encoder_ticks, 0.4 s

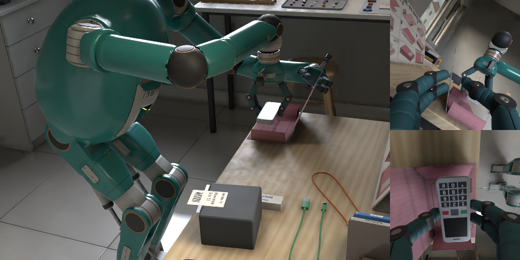R joints 113 43 -72 94 90 -91 -106, 511 -26 61, 0 0 -100, -100 -3 0, 43, tips 0 -30 145, 12 29 146, -12 29 146. L joints 52 34 -1 67 139 -75 27, 591 157 82, 20 -93 31, -88 -3 48, 19, tips 0 19 145, 12 -17 147, -12 -17 147. Torso joints 351. Base. Camera 915 -1310 725, -39 79 -47, 91 41 -8
3331,2540,1229,3122,3071,1013,844,43,0,-30,145,12,29,146,-12,29,146,2642,2431,2040,2814,3624,1191,2353,19,0,19,145,12,-17,147,-12,-17,147,351,0,0,2048

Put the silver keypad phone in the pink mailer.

3309,2500,1212,3095,3040,1038,847,28,0,-16,141,12,17,143,-12,18,143,2642,2431,2039,2814,3624,1192,2353,19,0,19,145,12,-17,147,-12,-17,146,351,0,0,2048
